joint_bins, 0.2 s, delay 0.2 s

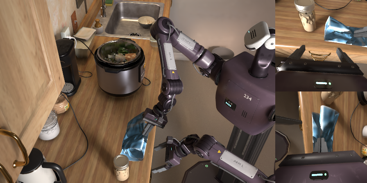R joints -39 136 35 133 -56 -15 116, 468 -238 993, 50 -12 -86, 65 -61 46, 2. L joints 73 27 -85 108 -44 -37 104, 512 -102 968, 53 -52 -67, -70 -71 0, 110. Torso joints 727. Camera 1033 453 2079, -44 -59 -67, -80 60 0

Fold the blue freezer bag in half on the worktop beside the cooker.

105 136 136 127 116 102 143 2 129 135 129 129 128 133 125 255 128
